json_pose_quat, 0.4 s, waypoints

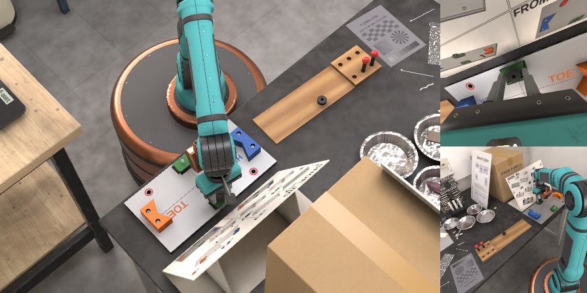R 436 -461 51, 0 0 -100, -42 -91 0, 36. Camera 861 -1051 1528, -29 42 -86, 85 52 -4
{"arm": {"position": [0.436, -0.461, 0.051], "rotation": [0.001, 0.976, -0.216, 0.002], "gripper": 0.036}}

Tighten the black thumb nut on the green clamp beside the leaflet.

{"arm": {"position": [0.434, -0.460, 0.052], "rotation": [0.000, 0.999, -0.041, 0.001]}}
